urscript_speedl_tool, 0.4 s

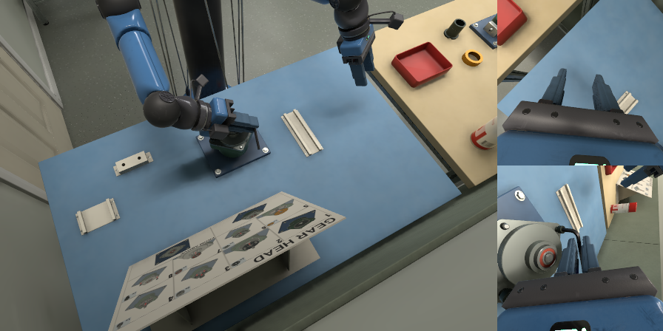R 28 640 392, 85 50 16, 49 -87 9, 12. L 328 618 541, 47 85 -25, -48 0 -88, 47. Base. Camera 763, 3 92 40, 100 -3 0

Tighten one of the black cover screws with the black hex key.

speedl(in_tool([0.003, -0.001, -0.019, 0.05, 0.02, -0.01]), a=5) # right
rq_move(199) # right
speedl(in_tool([0.000, 0.000, 0.000, 0.00, 0.00, 0.00]), a=5) # left
rq_move(127) # left
set_base([0.000, 0.000, 0.000])
